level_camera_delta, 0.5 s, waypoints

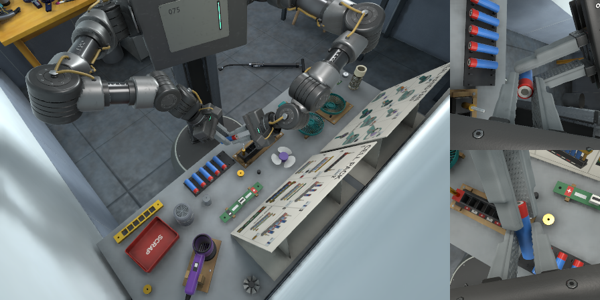R -41 757 508, 60 79 -10, -17 0 -99, 17. L -15 743 503, -78 62 12, -38 -62 68, 17. Base. Camera 924, -5 85 52, 100 6 0

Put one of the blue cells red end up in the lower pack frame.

R499499500500501500513 L502500500500500500483 B500500500
